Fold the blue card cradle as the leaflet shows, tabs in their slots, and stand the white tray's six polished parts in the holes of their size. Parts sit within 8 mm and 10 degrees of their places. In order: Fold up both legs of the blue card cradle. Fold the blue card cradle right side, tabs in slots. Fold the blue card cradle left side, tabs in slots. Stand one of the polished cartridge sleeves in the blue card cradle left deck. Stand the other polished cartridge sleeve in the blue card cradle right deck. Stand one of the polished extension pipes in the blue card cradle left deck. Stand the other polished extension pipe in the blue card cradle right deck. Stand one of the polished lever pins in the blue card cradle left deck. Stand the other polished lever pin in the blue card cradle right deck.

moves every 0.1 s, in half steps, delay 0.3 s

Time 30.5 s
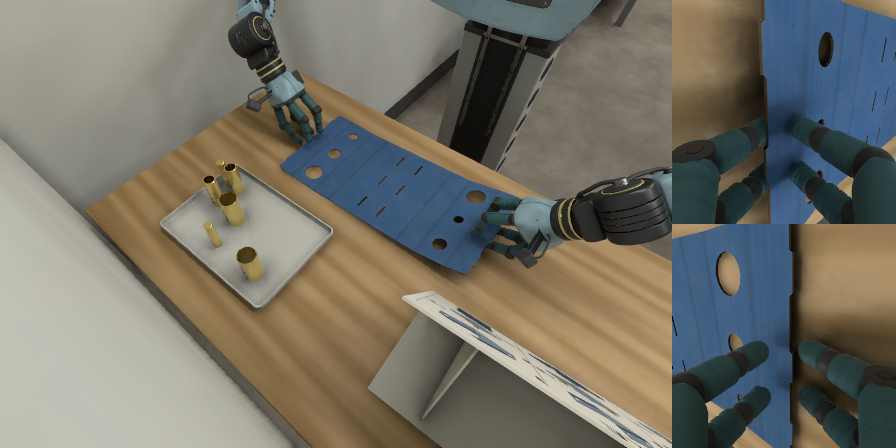C556 R481642408544582463437557553019t519482631i519518631m481518631r481482631e468572499 L564639340451578540441437551006t519511631i519489631m481489631r481511632e658570343

Lt500489494i500521490m500521490r500480490
Li500518491m500518491
Lm500516492
Li500516492
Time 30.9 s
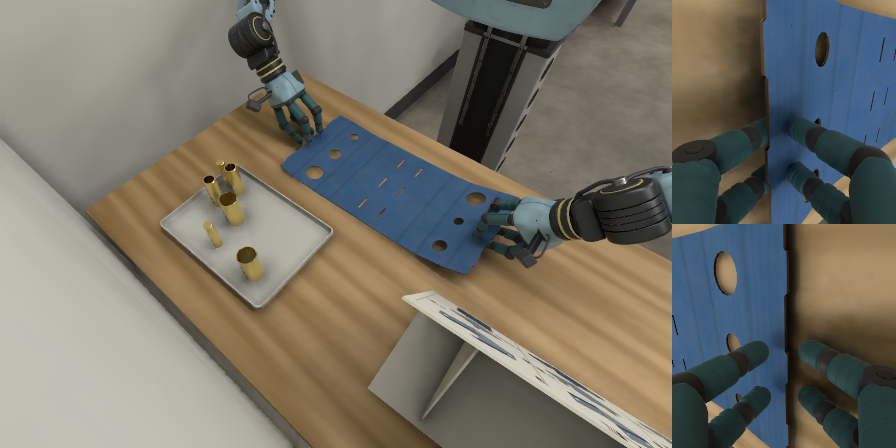C556 R481643408544582463437557553019t519482631i519518631m481518631r481482631e468572499 L564639339452578539441438551001t519509630i519492630m481492630r481509630e658571343

R506500498
R515502488
R520504484497500497500
R518502485493500494500
R512502491489500487500
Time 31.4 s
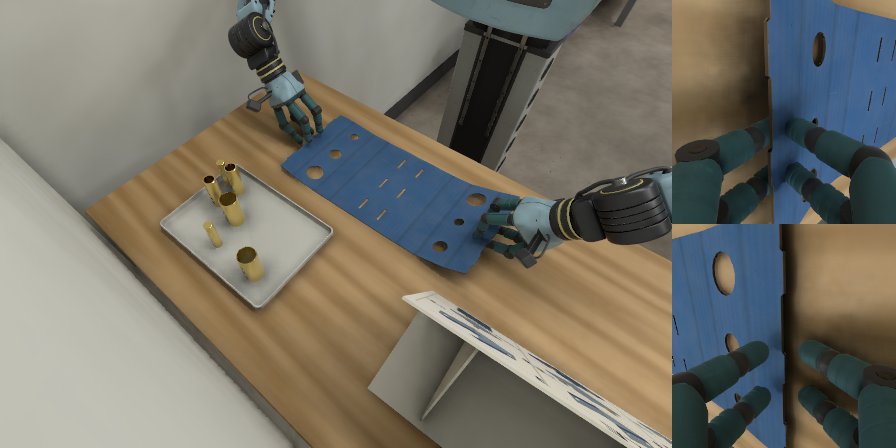C556 R481643408544582463437557553019t519482631i519518631m481518631r481482631e468572499 L564639340452578540441438551000t519508630i519493630m481493630r481508630e658571343

R507500495484500480500i500501500m500501500
R508500497482500479500i500501500
R509498495485500482500m500501500 L501500502
R511496494489500487500
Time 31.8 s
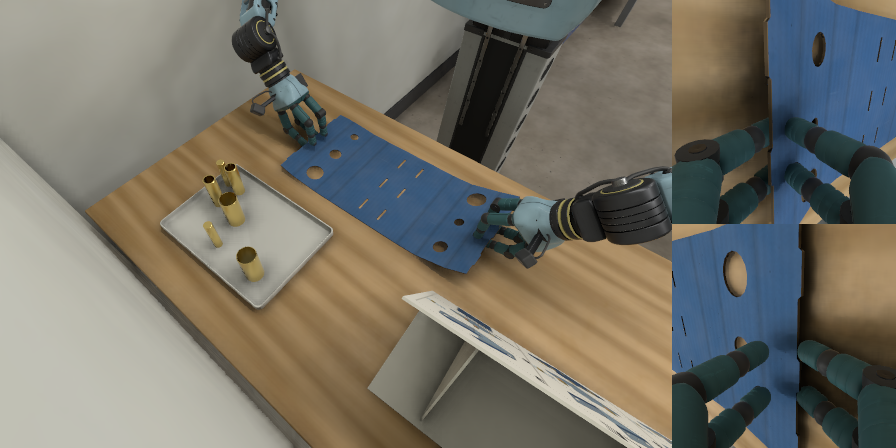C556 R484643405546580461439560551019t519482631i519517631m481517631r481482631e468574498 L564639339452578540441438551000t519508630i519493630m481493630r481508630e658571343

R514490491493500492500i500502500
R512486491494500496500i500501500
R511484494
R508486497i500499500
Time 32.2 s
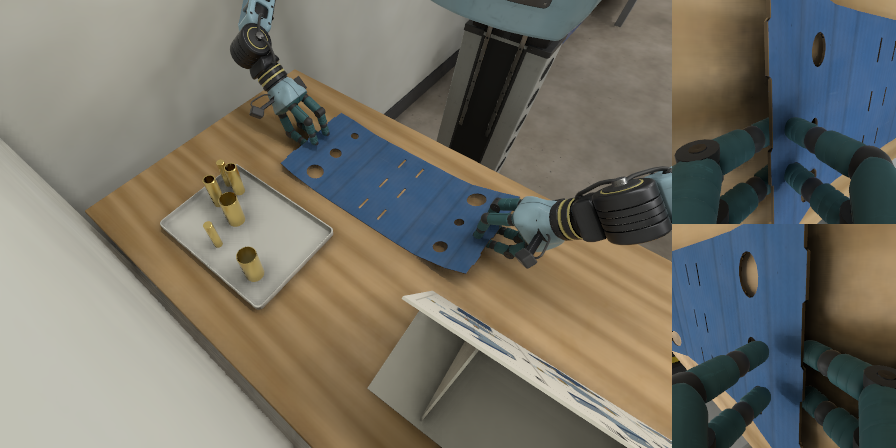C556 R485642404554571455446571545019t519482631i519518631m481518631r481482631e469575499 L564639339452578540441438551000t519508629i519493630m481493630r481508630e658571343

hold
hold
hold
hold
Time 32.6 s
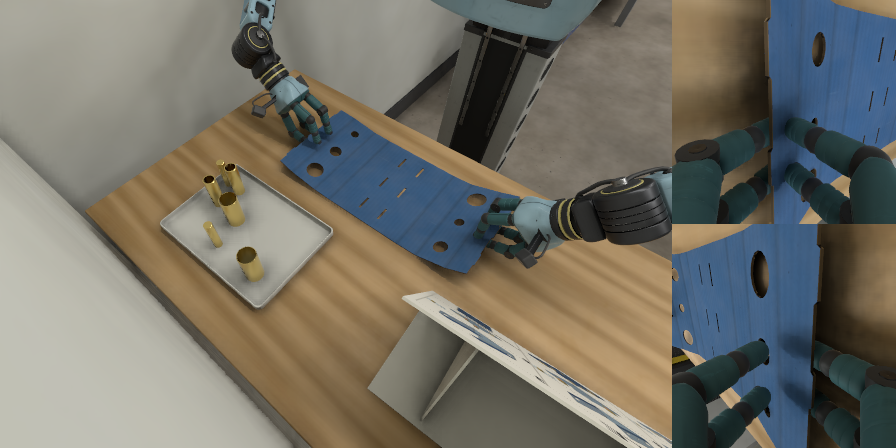C556 R487640403556568453447573544020t519482631i519519631m481519631r481482631e469575499 L564639339452578540441438551000t519508629i519493630m481493630r481508630e658571343

R497498503507500506500t500504500i500495500m500495500r500505500
R494498507512500515500
R491500510518500521500t500504500i500495500m500495500
R491500510518500521500t500504500i500495500m500495500r500505500
R492500507513500517500t500504500i500495500m500495500r500505500
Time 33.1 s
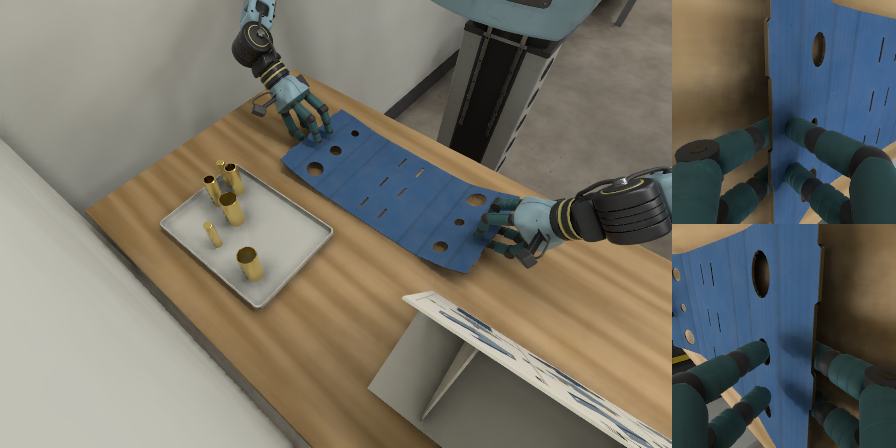C556 R487640403555569453447572544018t519483631i519518631m481518631r481483631e469575499 L564639339452578540441438551000t519508629i519493630m481493630r481508630e658571343

Rt500504500i500495500m500495500r500505500
Rt500504500i500497500m500497500r500502500
R501498502503500501500t500502499i500496498m500496498r500504498 L501498502497500499500
R504496500510500511500t500506497i500488495m500489495r500512495 L498496505491500488500
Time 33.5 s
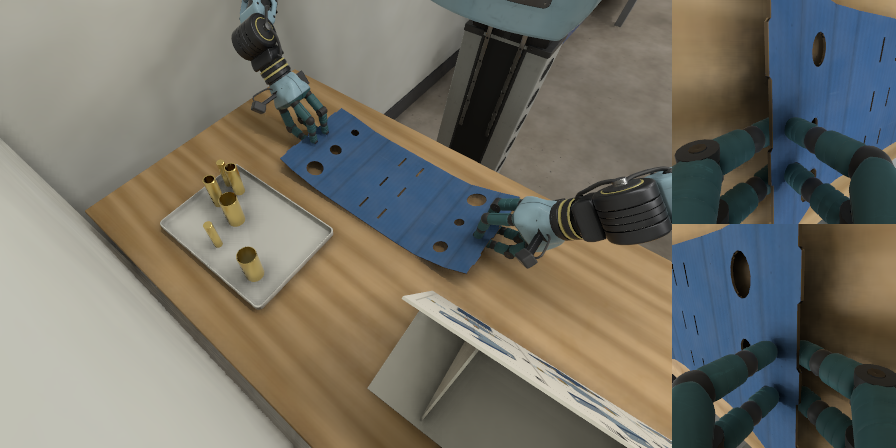C556 R485640404547579460439561551007t519489631i519512631m481512631r481489631e468573498 L564639339452578540441438551000t519508629i519493630m481493630r481508630e658571343

R509494497519500523500t500510495i500482491m500482491r500518491 L496494508481500477500
R512490493526500531500t500511495i500482491m500482491r500519490 L495494508474500469500
R512490491528500535500m500484492e486500456 L492494507470500466500
R512492491530500536500 L488494509470500464500m500517491
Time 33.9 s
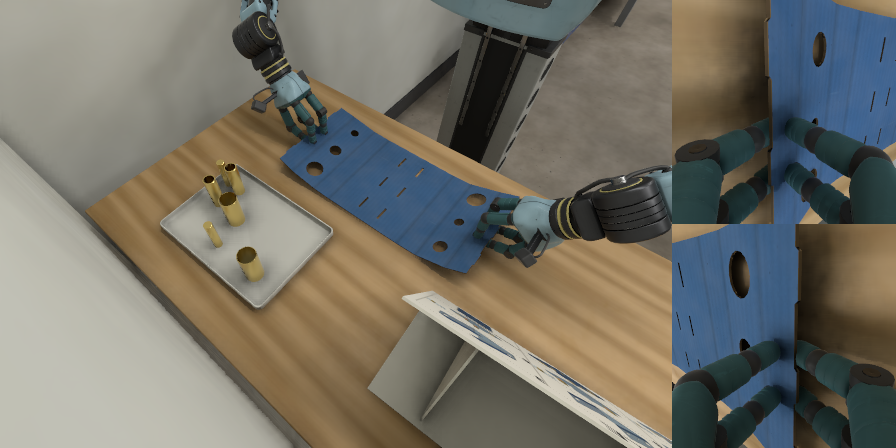C556 R485640404545581462438558552003t519490631i519509631m481509631r481490631e468573498 L563639340453579539440439552000t519508629i519493630m481493630r481508630e657570343

R511492490530500536500 L488494509470500464500
R513494489530500536500 L486494509470500464500e437506474
R515494488530500536500r500516492 L487494511470500464500e431504474
R517496489530500536500 L485496512468500465500t500492497i500518491m500518490r500484493
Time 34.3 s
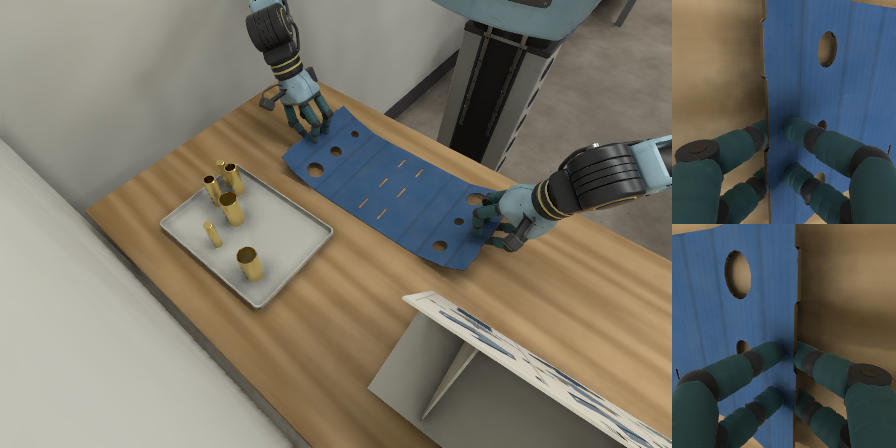C556 R486639403528593476429537559000t519492630i519508630m481508630r481492630e466573492 L563638341469592526430460559000t519507629i519492630m481492631r481507630e653571340

R519496489530500536500 L486496514468500465500
R519498487530498536500 L485498516470500464500
R520498486530498536500 L485498516470500464500t500493497i500519490m500520489
R522500483530498536500 L481502518470500464500
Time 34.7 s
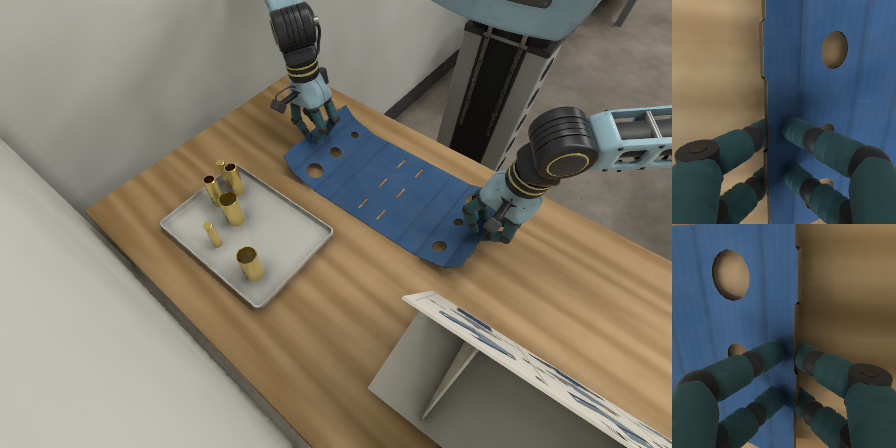C556 R487638402508599493424511564000t519493629i519508630m481508630r481493630e464575481 L561637342489599509424486564000t519506629i519492631m481492631r481506629e642571336

R525504482528500535500 L480504520470500464500
R527508481524500530500 L478508521474502471500
R527512480519500523500e521502420 L479510523481502477500
R525510482e518494438 L478508521
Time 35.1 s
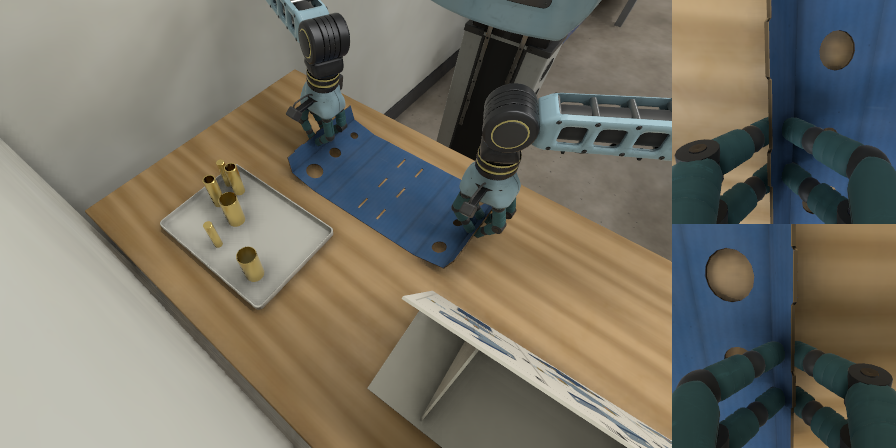C556 R489638401487599510424484563000t519493629i519507630m481508630r481494629e465577466 L559637343510599492424513564000t519506629i519492631m481492631r481506630e628573333

R523502483e510486458 L480502520i500517491m500517491r500485492
R522486485499498498500e503476473 L481486518501500502500
R522470485496498495500e496466482 L482472520504500505500
R522460485493498492500e495468487 L482460520507500506500i500516492
